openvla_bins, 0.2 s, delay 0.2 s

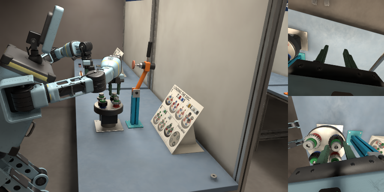R -189 -18 1602, -6 94 32, 85 -12 51, 44. L -406 -138 1779, -5 95 32, -27 -32 91, 48. Base. Camera 719, 6 -95 -32

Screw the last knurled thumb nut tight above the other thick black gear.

133 117 111 128 127 128 102 128 128 128 128 128 128 112 128 128 128
